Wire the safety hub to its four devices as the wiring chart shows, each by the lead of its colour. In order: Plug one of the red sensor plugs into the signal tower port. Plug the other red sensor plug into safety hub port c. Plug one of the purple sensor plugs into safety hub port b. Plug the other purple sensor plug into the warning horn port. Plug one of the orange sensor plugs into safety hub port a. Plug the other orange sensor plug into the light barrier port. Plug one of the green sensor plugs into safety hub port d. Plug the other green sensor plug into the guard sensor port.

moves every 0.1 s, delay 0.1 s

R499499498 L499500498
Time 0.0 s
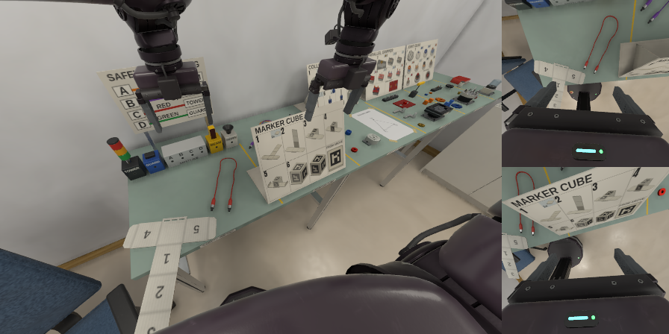C548 R554565348500600500596500529110e587497280 L462564335500600500596500528110e438496260 E483548

R499497498 L499497498
R499491498e497492503 L499491498e502493502
R500483498e498484503 L499484498e501485503
R499477498e497479503 L499478498e502481503
R499473498e494477502 L499473498e506480502
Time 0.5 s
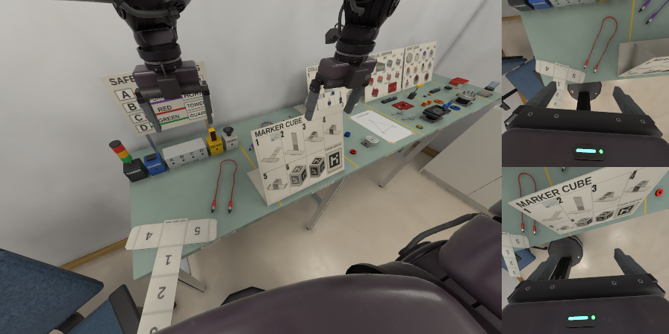C548 R554564348500600500596500529110e587497280 L462563335500600500596500528110e438496260 E483548

R499475498e495478502 L499475498e505480502
R500478499e497480503 L500479498e503481502
R499479499e498480503 L500480498e503481502
R499479499e498480503 L499479499e502481503
R499480498e498480503 L499480498e501481503
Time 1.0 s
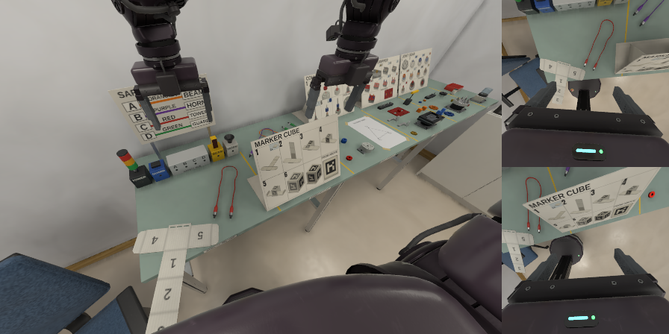C548 R554563348500600500596500529110e586497280 L462562335500600500596500528110e439496259 E483548

R499480498e498480503 L499480498e501481503
R499483498e500481503 L499484498e499482504
R499490498e501488504 L499491498e498488504
hold
hold
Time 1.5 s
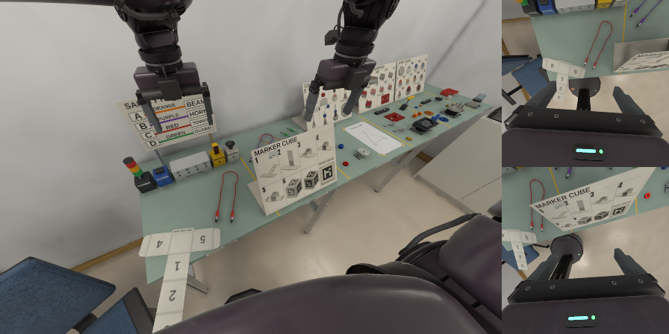C548 R553565348500600500596500529110e588497281 L462564335500600500596500528110e438496260 E483548

hold
hold
hold
B502498501
B508493505
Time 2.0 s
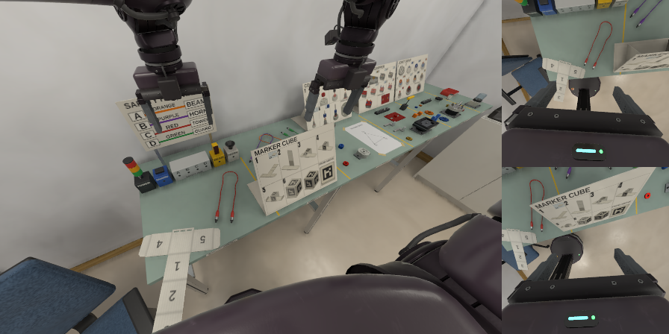C548 R554565348500600500596500529110e588497281 L462564335500600500596500528110e438496260 E483548

B517486510
B525478515
B533472518
B539467522
B543464524
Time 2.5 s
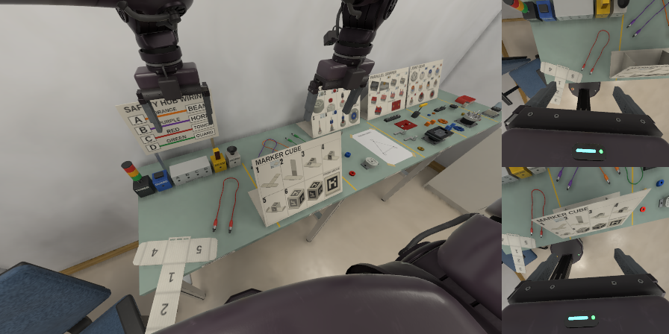C548 R553565349500600500596500529110e587497282 L462564336500600500596500528110e439496261 E483548

L501498497 B544463525
B544463526
R498497495 B543465525
B539467523
B534472519
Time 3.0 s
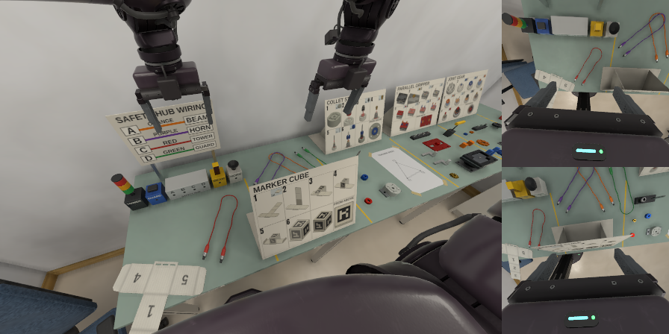C548 R553565348500600500596500529110e587497280 L462564335500600500596500528110e438495259 E483548

B527477516
B520483511
B510491506
hold
hold
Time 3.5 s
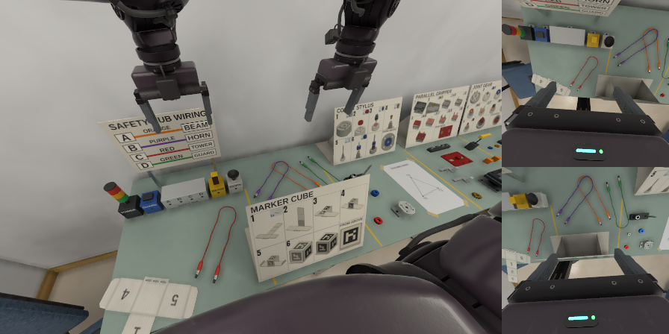C548 R553565347500600499596500529110e587497278 L462564334500600500596500528110e437495257 E483548

hold
hold
hold
hold
hold
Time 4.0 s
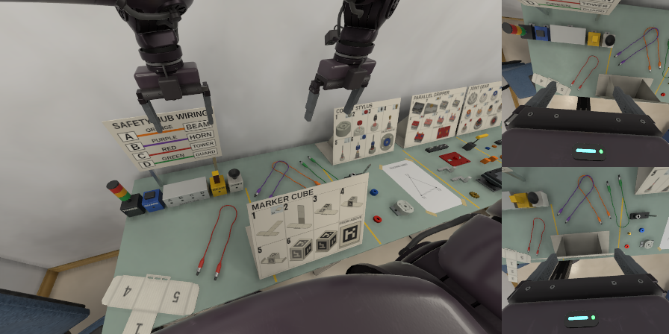C548 R554565349500600500596500529110e587497281 L462564336500600500596500528110e439496260 E483548

hold
hold
hold
L499507495501508500460
L499516493501516500460
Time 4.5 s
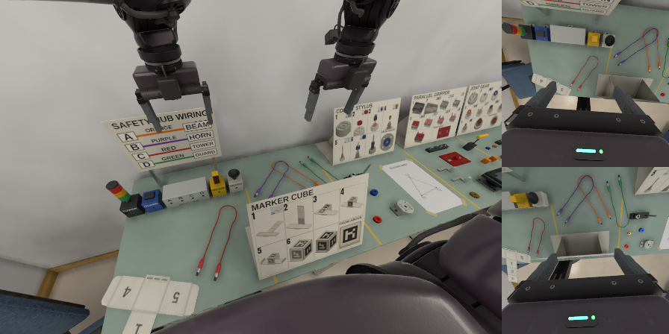C548 R554565348500600500596500529110e588497281 L462565335500600501597500523110e437496260 E483548

L498521489502522500460
L497524486503527500500
L498525484503529500500
L498526484503529499460e482502494
L499526484503529499460
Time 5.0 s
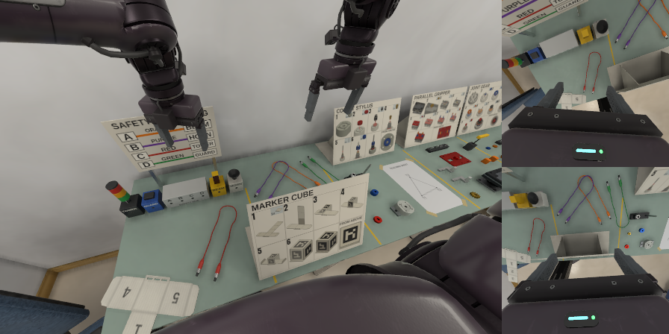C548 R554565348500600500596500529110e588497280 L462577329501600505598500479076e426496257 E483548

L499526485502529499468
L499526486502529498500
L499526485502529498500
L499526484502529498500
L499526484502529498500e483512503
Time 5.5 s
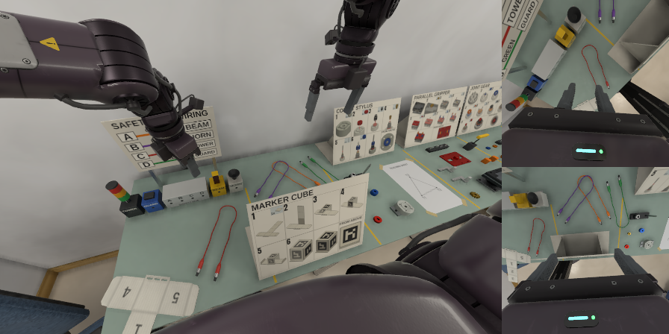C548 R554565348500600500596500529110e588497280 L462593321508599507568500426038e415499254 E483548

L499526484502529497500e483514504
L499526484501529497500e482516506
L499526484501529497500e484517507
L499526484501529497500e484519508
L498527484501530497500e487518509
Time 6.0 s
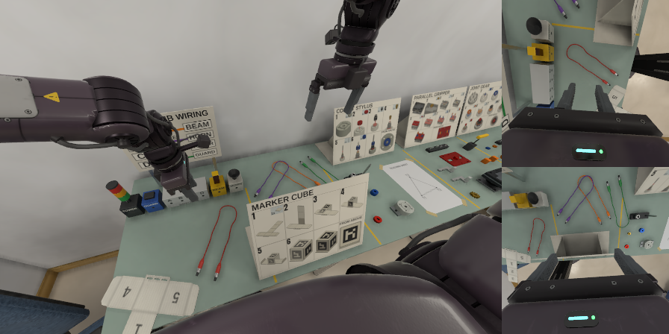C548 R554565349500600500596500529110e588497281 L462606314515599503523500403038e407506256 E483548

L499526483500530497500e489519510
L499526482500529497500e489523511
L499526483500529497500e492522511
L498526484499529497500e496520513
L498526483499529497500e498519513
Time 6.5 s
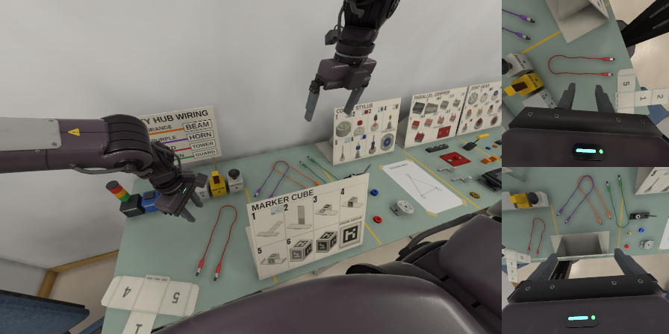C548 R554565348500600500596500529110e588497281 L461623304520598491463500407038e400519262 E483548

L498526483499529498500e500520514
L498526483498530498500e502519515
L498525483498530498500e505519516
L498526483498529498500e507518516
L497526483498529498500e510515516
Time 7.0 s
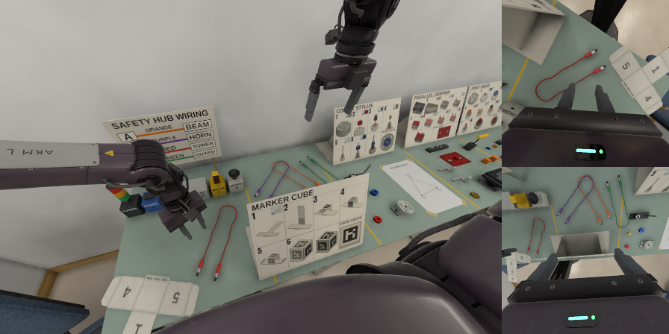C548 R554565348500600500596500529110e588497280 L460636296516596479422500437038e401527267 E483548

L497526483498529498500e511516516
L497526484498529499500e513518517
L496526484497529499500e513522517
L496525484497529500500e514519516
L496523485498527500500e514521514
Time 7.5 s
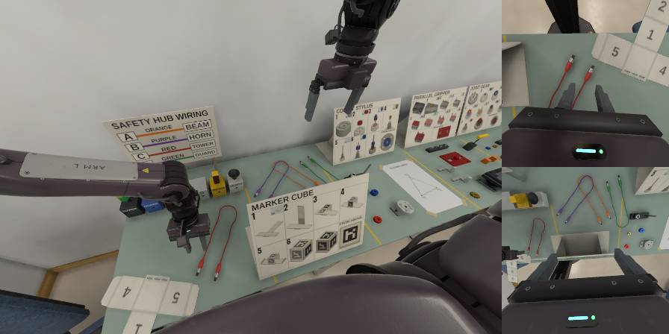C548 R554565348500600500596500529110e588497280 L459651288504595468401500488038e406537276 E483548

L497519488498522500500e511517511
L498514491499516500500
L498508494499510500500
L498504496500505500500e502507502
L499502498500502500500e500506501
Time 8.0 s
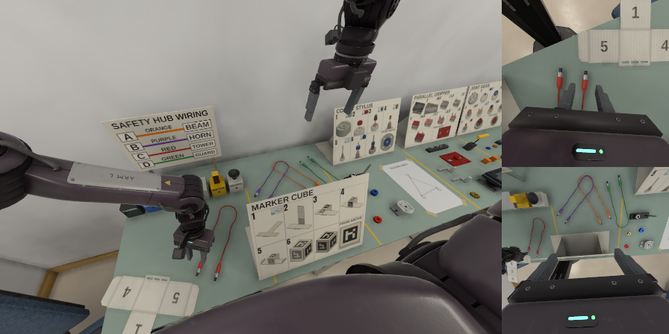C548 R554565348500600500596500529110e588497280 L457659283493594466402500521038e413544281 E483548

Le501502501
L499499499
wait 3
L499499498
hold
hold
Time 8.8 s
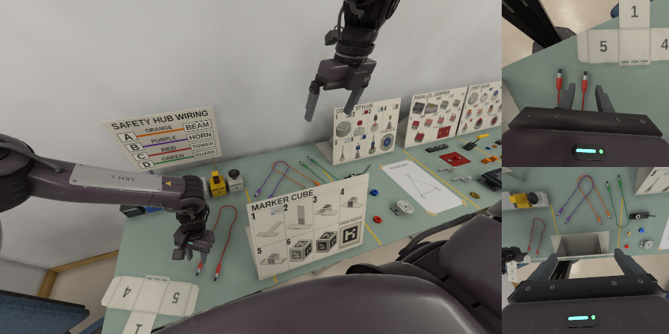C548 R554565348500600500596500529110e588497280 L457660283492594466402500522038e412545282 E483548

hold
L499513497e501513502
L499526496501501500500e498529502
L499528495
L499525496
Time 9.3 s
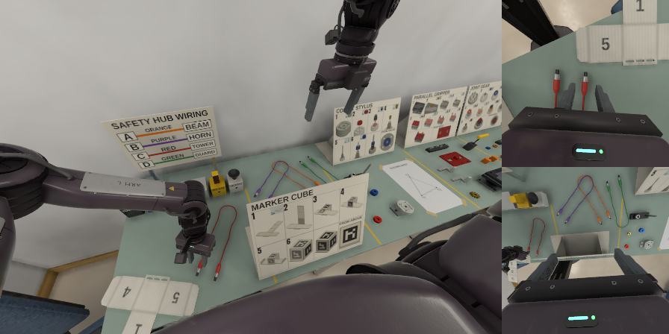C548 R554565348500600500596500529110e588497280 L457668282492594467403500522038e412554282 E483548

L499519496
L500513496
L500506497
hold
hold
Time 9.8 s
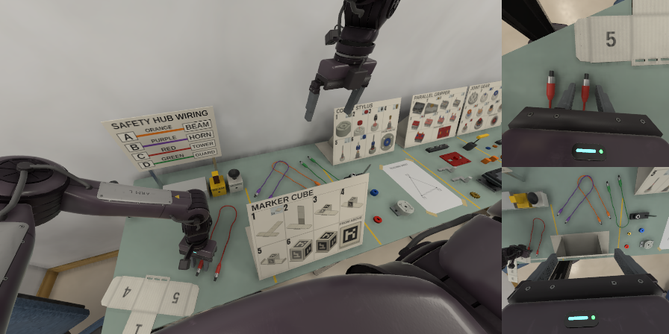C548 R554565348500600500596500529110e588497280 L457675281492594467403500522038e413558283 E483548

L499499499500500499462
hold
hold
L500500499
hold
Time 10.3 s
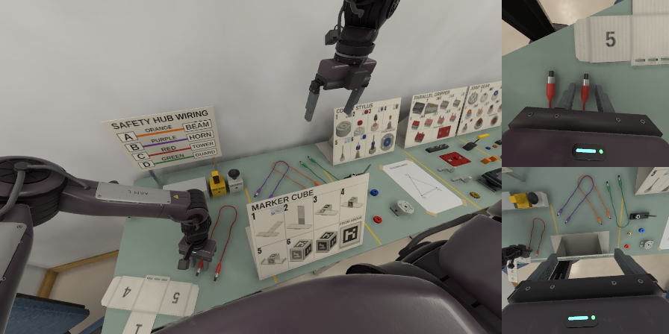C548 R554565348500600500596500529110e588497280 L457675281493594467403500522024e413558283 E483548

hold
hold
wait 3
L499485499500499500500
L497472500500495500500
L490474502500485500500
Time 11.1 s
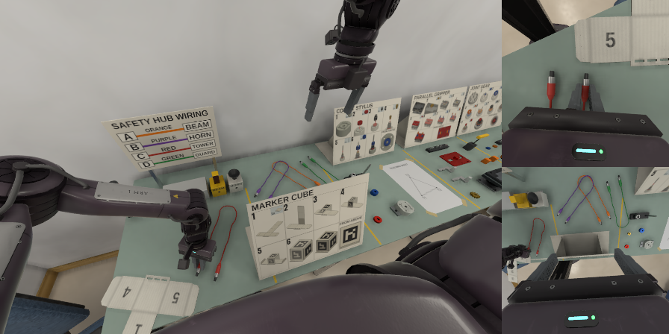C548 R554565348500600500596500529110e588497280 L457670281493594467402500521013e410554281 E483548

L484483503500476500500
L481489505500472500500
L481492506500470500500
L482494507500470500500
L482494507500470500500
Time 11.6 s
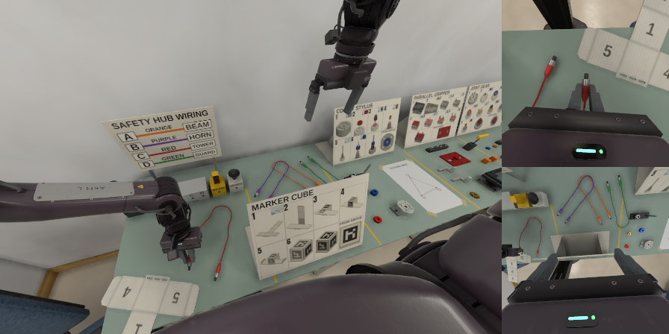C548 R554565348500600500596500529110e588497280 L448663285510594467404500473013e394553269 E483548

L482493507500471500500e478499475
L481493507500471500500e481498475
L481493507500470501500
L481494508500470500500
L481495508500471500500
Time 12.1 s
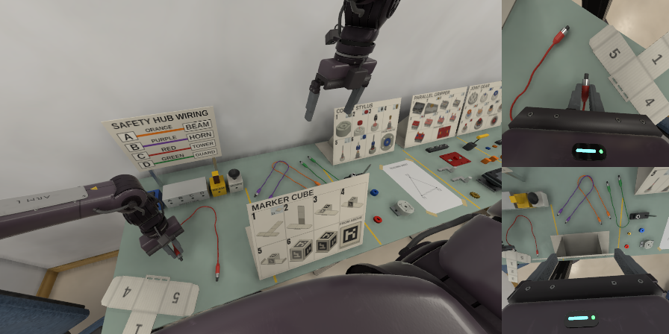C548 R554565348500600500596500529110e588497280 L439659289524594476430500429013e384553256 E483548

L481495508500471500500
L481495508500471501500
L480496509501470501500
L480497509501470500500
L480498508500471500500
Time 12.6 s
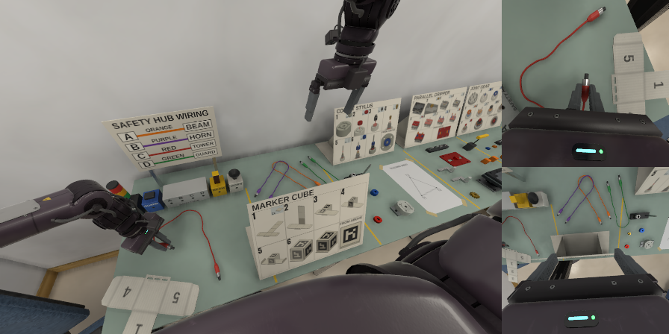C548 R554565348500600500596500529110e588497281 L428657294533594493479500402013e376555240 E483548

L479498508500471500500e494500481
L479498509501470500500
R501500499 L479499510500470501500
L479500509500471501500
L478501509500471500500
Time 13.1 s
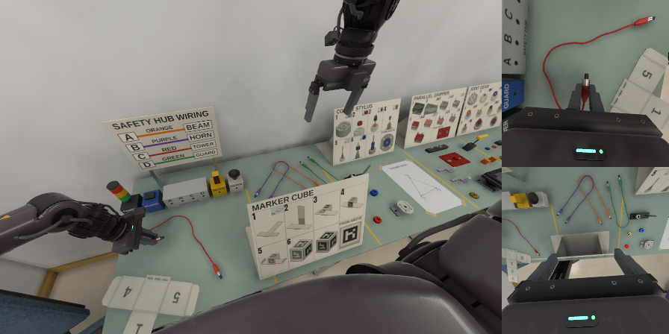C548 R554565349500600500596500529110e588497281 L417657300532594512536500407013e373557228 E483548

L478501508501470500500
L478502508500470501500
L478502508500471501500
L477503508500471500500
L477503508501471500500
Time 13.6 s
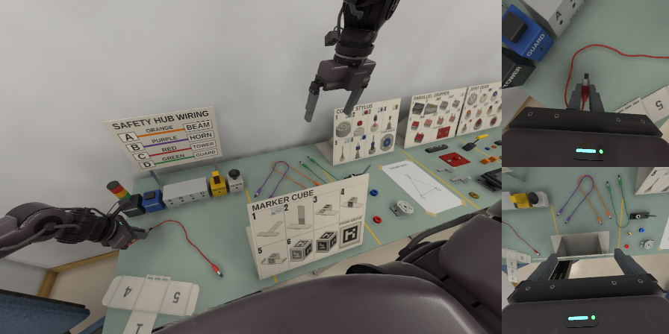C548 R554565349500600500596500529110e588497281 L403658305519594528584500445013e372559221 E483548

L477503507501470500500e500500502
L477503507500470501500
L477502508500470501500
L478503507500471500500
L479505507500473500500
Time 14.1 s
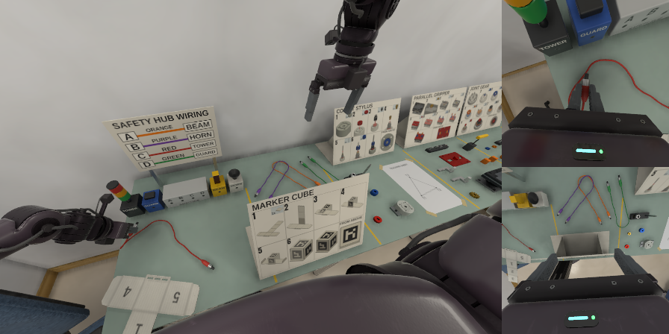C548 R554565349500600500596500529110e588497281 L389660310500594534600500499013e372560222 E483548

L481508509500477501500
L486513511500486501500
L492516512500494500500
L497512509
L499506505
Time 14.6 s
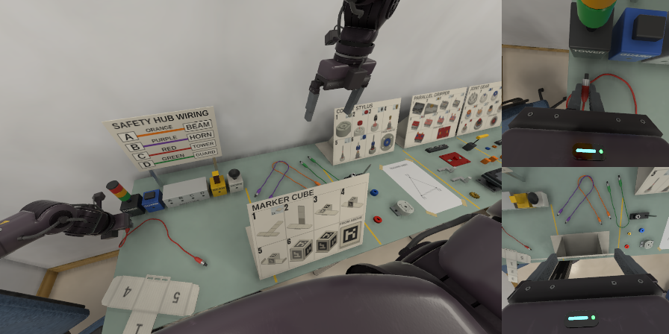C548 R554565349500600500596500529110e588497281 L381666315491594532596500528013e373562229 E483548

L500502501
hold
L501499499
hold
hold
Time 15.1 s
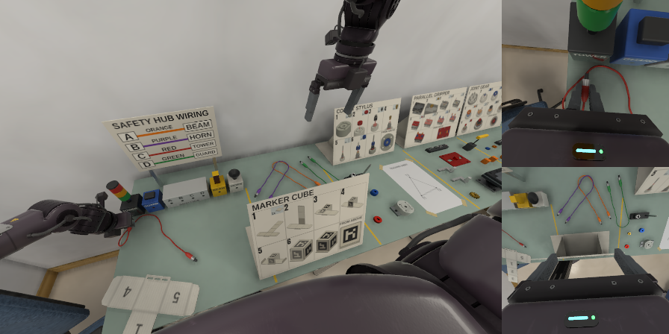C548 R554565349500600500596500529110e588497281 L381668317491594533596500528013e374563231 E483548

hold
L501499500
L502499500
hold
hold
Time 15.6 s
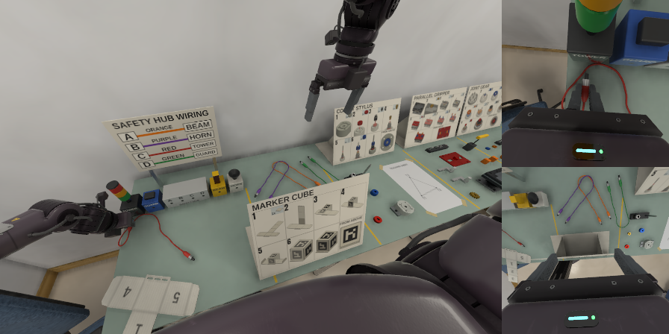C548 R554565349500600500596500529110e588497281 L381668317491594532596500528013e374563231 E483548

hold
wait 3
L498498506e502497510
L496497512
L497497512
L498498508
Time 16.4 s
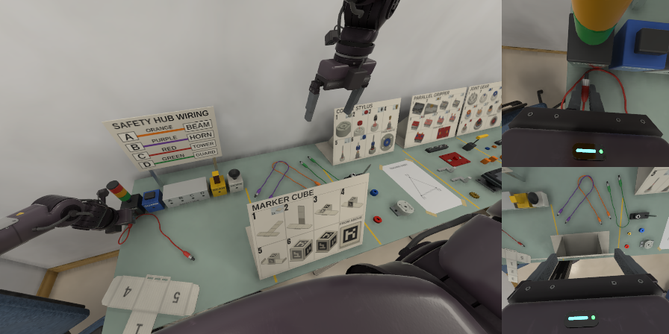C548 R554565349500600500596500529110e588497281 L380668321491594532596500528013e375563234 E483548

L498498507
L499498507
L498499507
L498499508
L497499510
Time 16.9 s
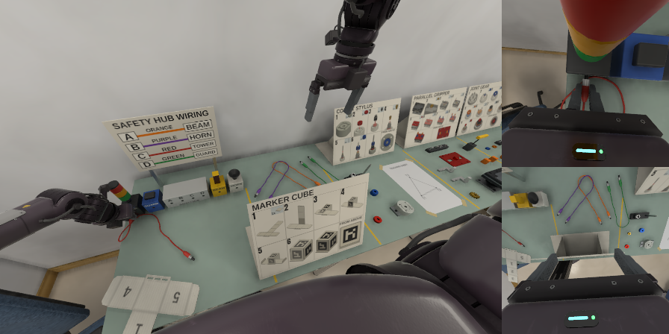C548 R554565349500600500596500529110e588497281 L379667325491594532596500528013e376563238 E483548

L497499511
L497499510
hold
hold
hold
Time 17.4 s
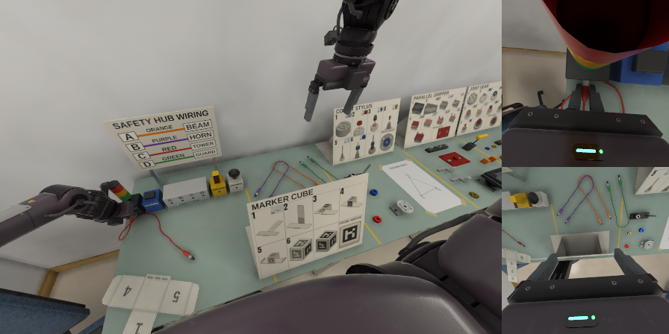C548 R554565349500600500596500529110e587497282 L378667327491595531596500527013e376564241 E483548

L500499502
L501499498
hold
L501498498
hold
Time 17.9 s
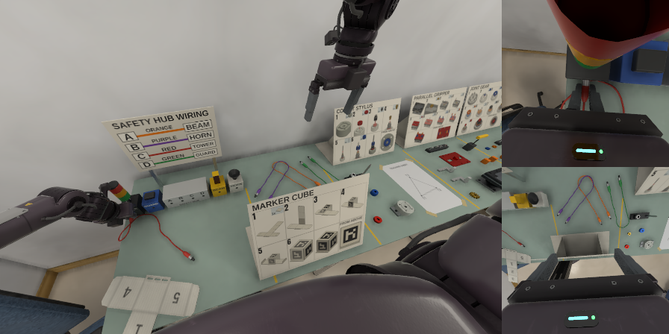C548 R554565349500600500596500529110e588497281 L379667326491594532596500528013e376563239 E483548

hold
L501498498501500500517
hold
hold
hold
